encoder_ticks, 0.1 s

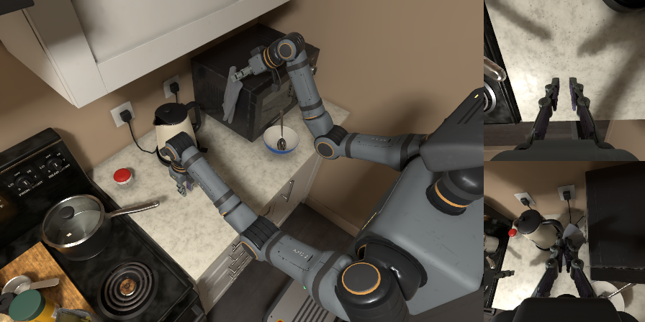R joints 56 -1 89 10 -98 10, 711 -173 1254, 71 17 -68, 3 -97 -22, 3. L joints 49 -6 67 -4 -111 3, 638 165 1017, 8 -1 -100, 0 -100 1, 19. Torso joints 785. Camera 181 463 1816, 38 -50 -78, -76 -65 4
2687,2041,3056,2156,929,2158,3,2603,1976,2808,1998,787,2081,19,785

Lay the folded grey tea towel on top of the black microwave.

2663,2103,3064,2180,1006,2117,1,2603,1975,2808,1997,787,2081,19,785
